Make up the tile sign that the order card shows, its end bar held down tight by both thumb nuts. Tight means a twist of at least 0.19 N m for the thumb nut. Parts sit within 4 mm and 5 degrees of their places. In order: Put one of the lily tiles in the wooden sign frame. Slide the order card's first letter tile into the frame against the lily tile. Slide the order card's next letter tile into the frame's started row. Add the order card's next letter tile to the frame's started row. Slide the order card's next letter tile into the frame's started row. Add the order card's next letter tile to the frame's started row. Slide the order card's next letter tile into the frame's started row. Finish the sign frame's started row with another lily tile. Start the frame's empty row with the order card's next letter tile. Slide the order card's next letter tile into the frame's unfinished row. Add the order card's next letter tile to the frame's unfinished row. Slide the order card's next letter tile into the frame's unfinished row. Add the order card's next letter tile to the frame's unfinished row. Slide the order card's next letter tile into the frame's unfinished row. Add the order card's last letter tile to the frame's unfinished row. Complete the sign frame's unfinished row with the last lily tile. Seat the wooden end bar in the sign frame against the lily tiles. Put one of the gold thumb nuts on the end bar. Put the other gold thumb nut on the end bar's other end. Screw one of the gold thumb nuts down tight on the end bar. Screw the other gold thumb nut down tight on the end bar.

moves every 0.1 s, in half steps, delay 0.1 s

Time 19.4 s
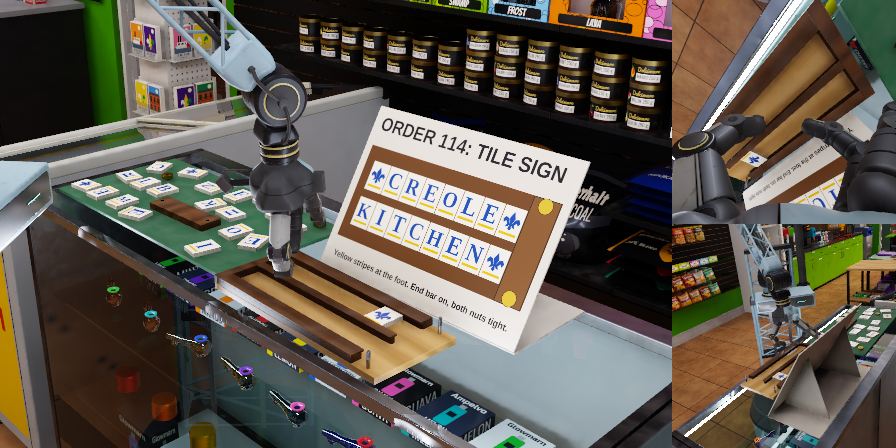C523 R482649571508599506518492598044t500465658i530624657m500533661r470623659e398499539

R445498560494552499500
R451498559494548499500
R455500562494548501500
R461500564494548501500
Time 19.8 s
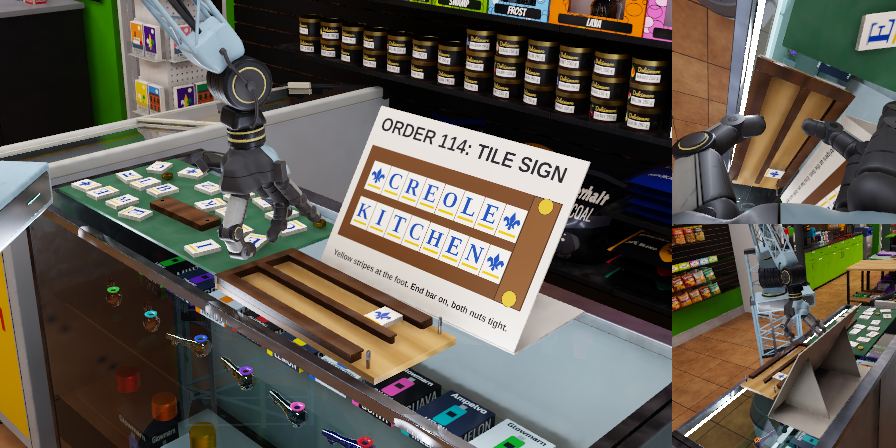C523 R471648583511599498554496584044t500465658i530624657m500533661r470622659e392492558

R465500565494546501500
R467500565494546501500
R468498573492550503500
R475500582492554503500
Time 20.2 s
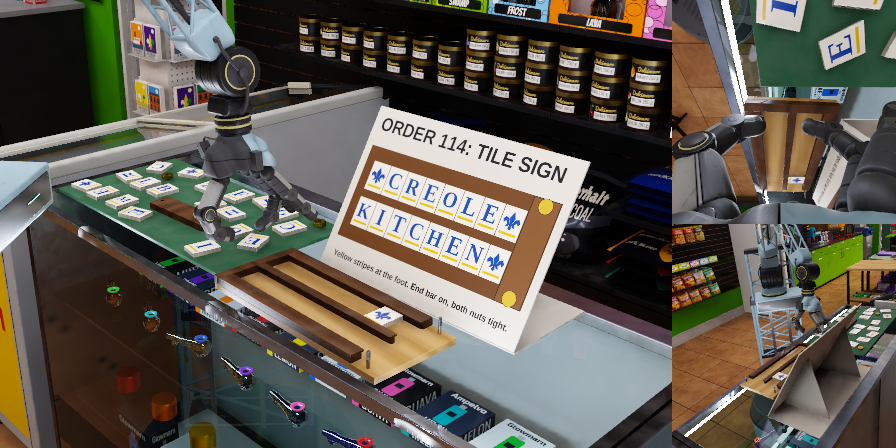C523 R463648596508599491579499562044t500465658i530624657m500533661r470622659e391490571

R478500588493558505500
R483500599493566505500
R488500611493572505500
R496502626493578507500
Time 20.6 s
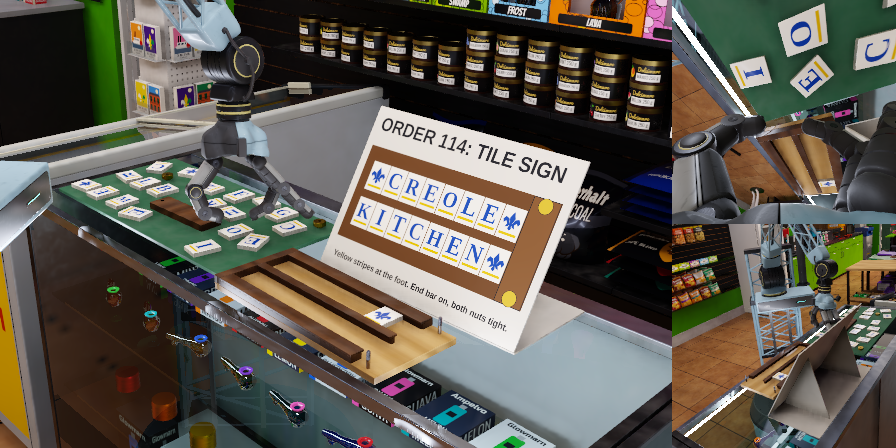C523 R458648613500599484597504524044t500465658i530624657m500533661r470622659e395492584

R504502631495584510500e555542564
R514500630495586512500e560548559
R522500627497584510500
R528502618499578510500
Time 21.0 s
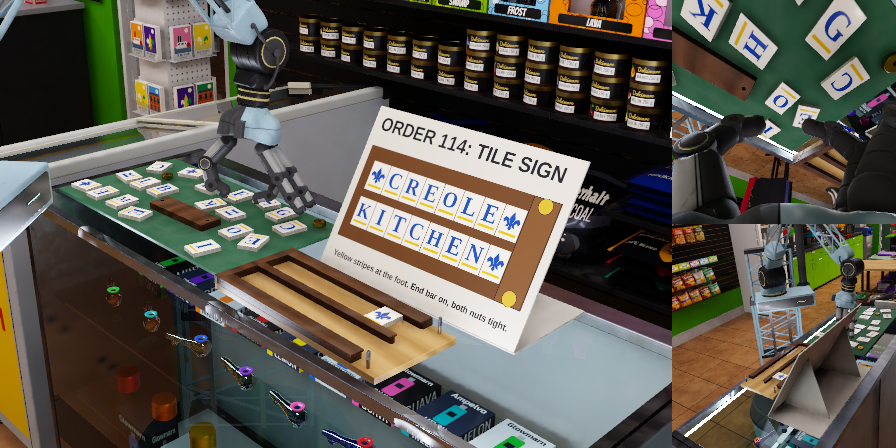C523 R458648639484597484594510467044t500465658i530624657m500533661r470622659e405500598

R527502604501570508500
R525508581503558506500
R521518563504546504500
R516524540504530502500
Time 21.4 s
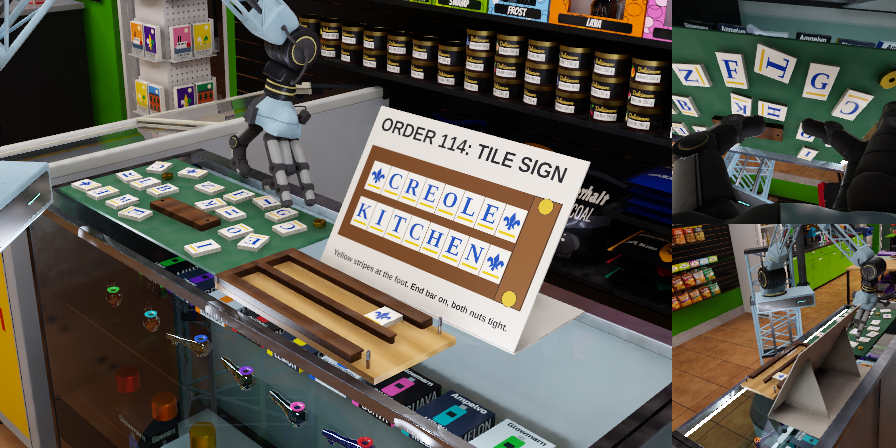C523 R463649661472596494566515426044t500465658i530624657m500533661r470622659e413509607

R512524523502518502500
R505514511502508500500
hold
hold
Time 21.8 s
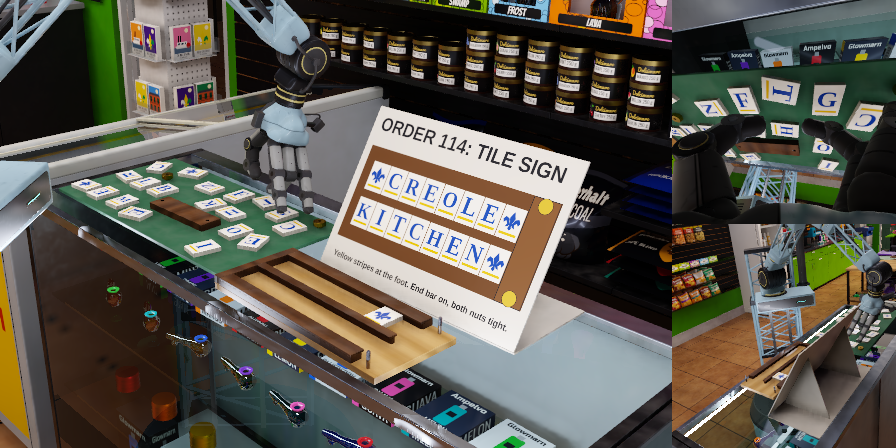C523 R466653667470595500553516417044t500465658i530624657m500533661r470622659e417513610

hold
hold
R498514502
R496526502
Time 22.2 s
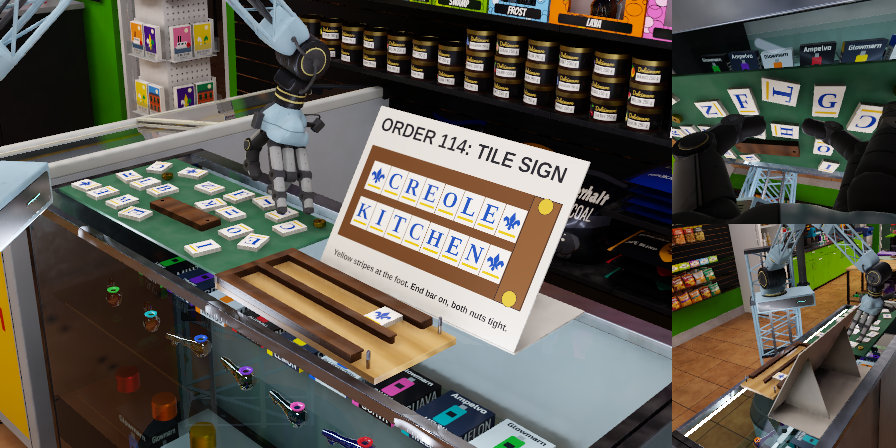C523 R466653667470596500553517417044t500465658i530624657m500533661r470622659e417513610

R496528502
R496520498
R489510491
R481504486
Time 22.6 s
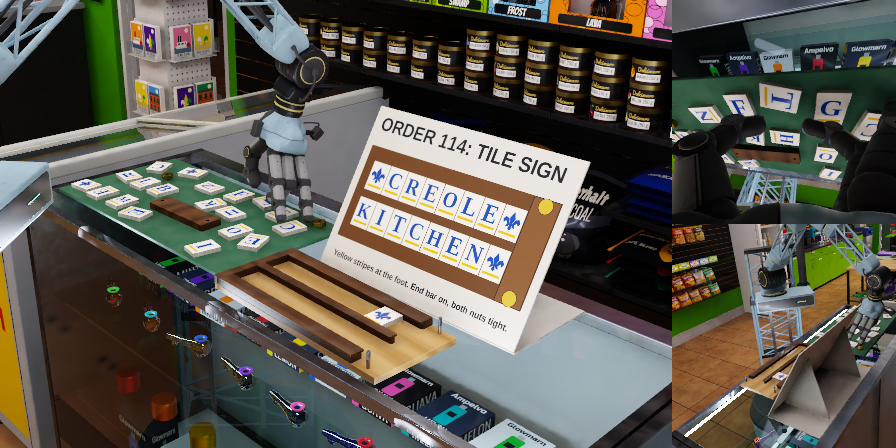C523 R465658667470596500553517417044t500465658i530624657m500533661r470622659e419515611

R480498484
R479498486
hold
R494500497
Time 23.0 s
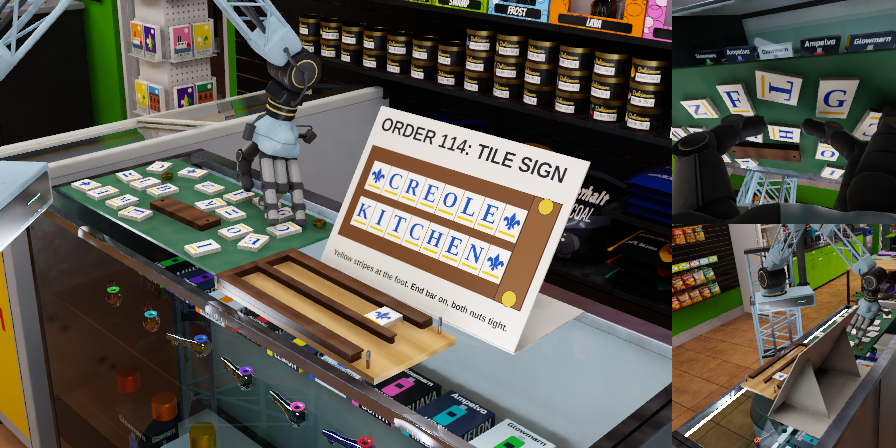C523 R461658665471596500553517417044t500465658i530625657m500533661r470622659e417513610

hold
hold
hold
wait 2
R507500487498504496500
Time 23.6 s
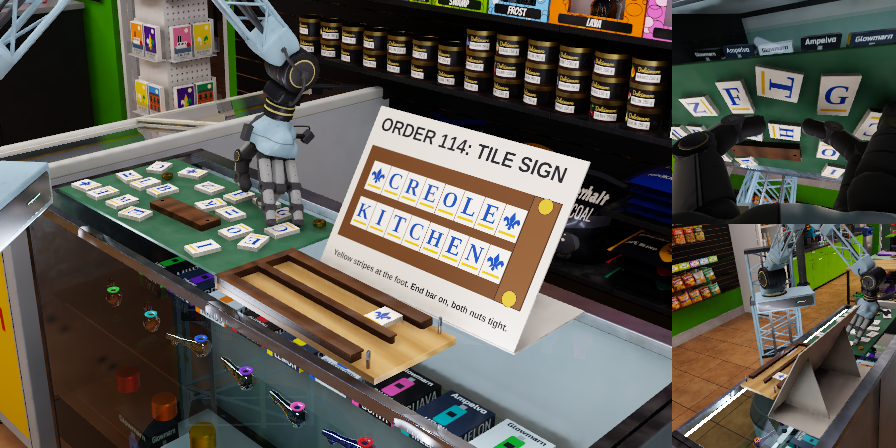C523 R461659664471596500553517417044t500465658i530625657m500533661r470622659e417512610

R515498469497506490500
R528496449496502481500
R536496431495498473500
R545496420493494469500
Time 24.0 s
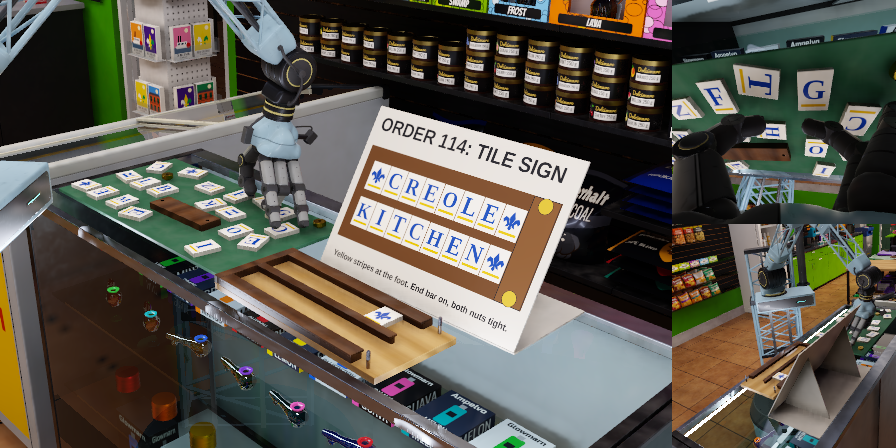C523 R465658657479598499553510416044t500465658i530625657m500533661r470622659e414510609

R547498415493494467500
R540498424493494471500
R531496441494496477500
R520496462496498485500
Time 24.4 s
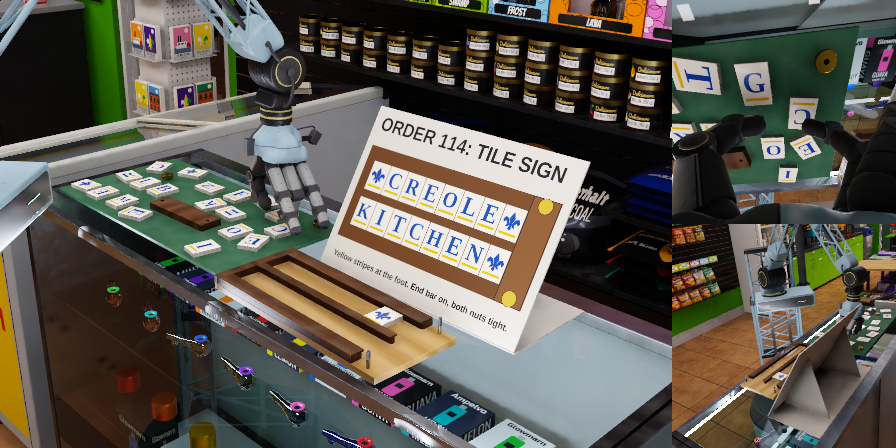C523 R474658640500600494557495418044t500465658i530625657m500533661r470622659e406503606

R515498477497500490500
hold
hold
R500500500
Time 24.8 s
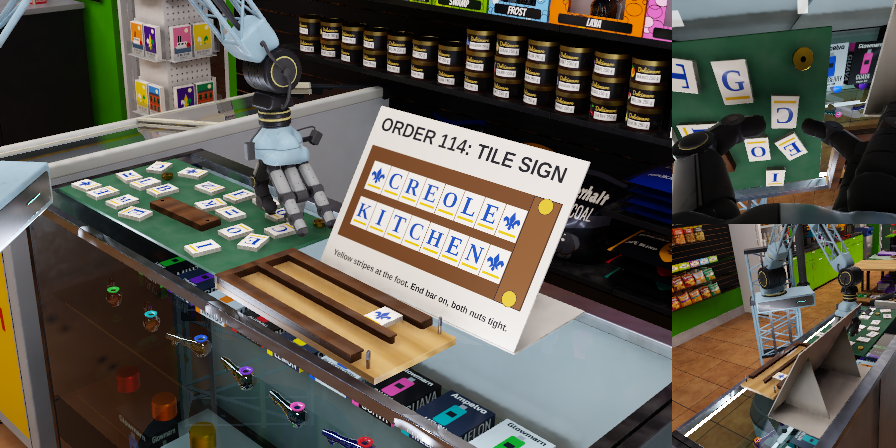C523 R476658638505600493557491418044t500465658i530625657m500533661r470622659e405502606

R500500498
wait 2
R500518498
R502534496500498500500e524516501
R502538496
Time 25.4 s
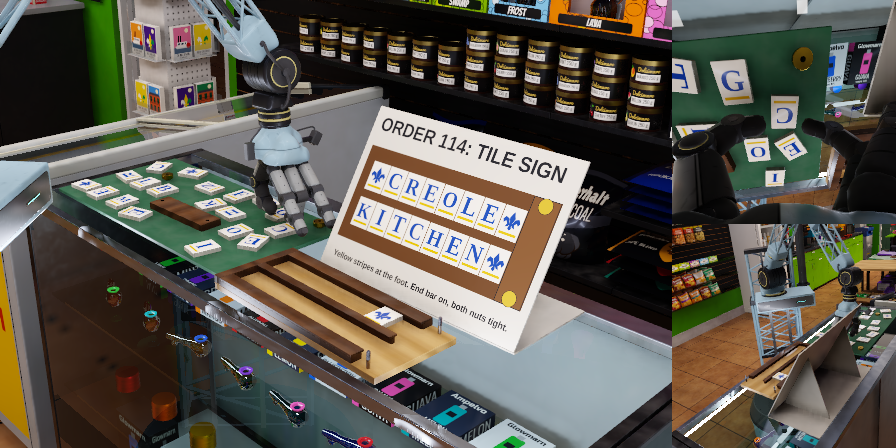C523 R476659637505600493557491418044t500465658i530625657m500533661r470622659e406502606

R502522498
R498510500
hold
hold
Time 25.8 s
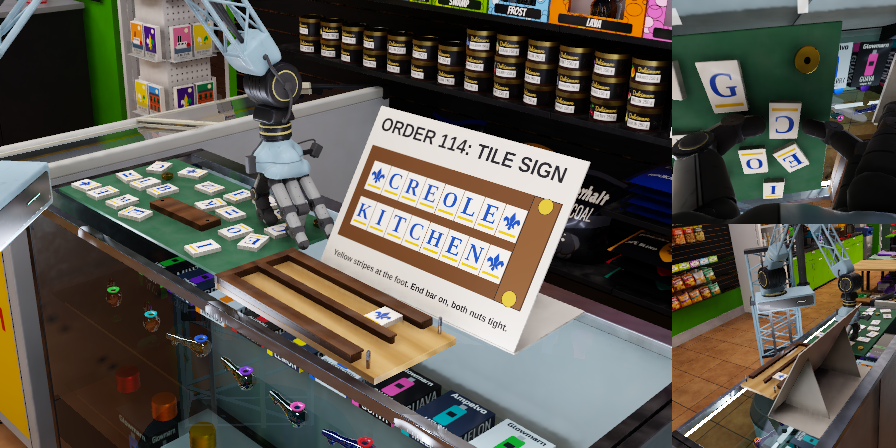C523 R476664637505600493558491419044t500465658i530625657m500533661r470622659e409505607

Rt500503500m500498500r500502498
Rt500507500m500494500
hold
Rm500494500r500503497
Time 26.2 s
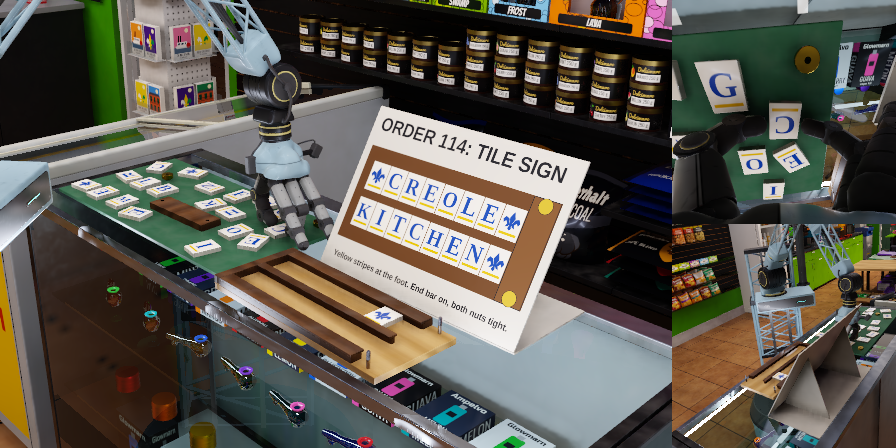C523 R476664637505600493558491419040t500467658i530625657m500531661r470622660e409505607

Rt500503500m500494500
Rt500499499m500498499
Rt500500499i500496503m500497498r500501499
Ri500494505r500498501
